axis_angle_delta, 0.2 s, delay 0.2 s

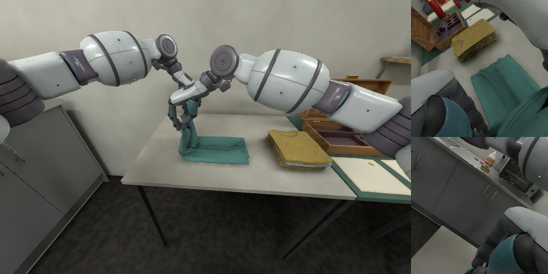R 703 114 184, 0 15 -99, -1 99 15, 0, tips 20 52 151, 27 69 155, 5 65 153. L 858 115 175, 0 15 -99, -2 99 15, 0, tips 20 -49 154, 27 -66 155, 6 -64 154. Base. Head 3 35. Camera 267 5 443, 82 4 -58, 5 -100 0

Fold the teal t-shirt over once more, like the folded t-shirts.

right position: 0.1 -3.9 2.2; rotation: 0.97 0.08 -0.25 3.8; thumb: 0.5 2.5 -1.1; index: 0.1 -2.2 -0.9; middle: 0.1 -0.8 -0.4
left position: 0.1 -3.6 1.9; rotation: 0.97 -0.05 0.25 3.7; gripper: 0.0; thumb: 0.6 -3.5 -1.6; index: 0.2 2.3 -1.1; middle: 0.1 0.9 -0.5
base: 0.0 0.0 0.0
